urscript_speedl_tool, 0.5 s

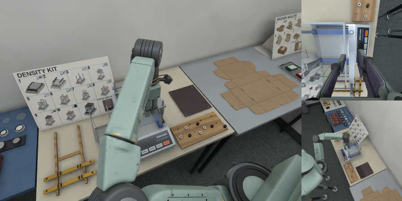R -2 485 375, 0 100 0, 39 0 -92, 30. Base. Camera 1542, 1 76 65, 100 -1 0

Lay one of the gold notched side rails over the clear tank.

speedl(in_tool([-0.028, 0.002, -0.088, 0.00, 0.00, 0.00]), a=5)
rq_move(190)
set_base([0.000, 0.000, 0.000])
